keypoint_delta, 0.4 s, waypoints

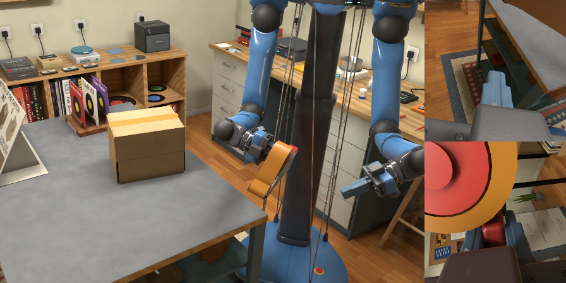R 252 680 1141, 86 22 -47, -26 97 -2, 26. L 397 689 994, -89 44 -11, -12 0 99, 0. Base. Camera 931, 2 48 88, 100 -3 0

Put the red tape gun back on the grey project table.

R440530476495568527498511515 L500499501 B500500500
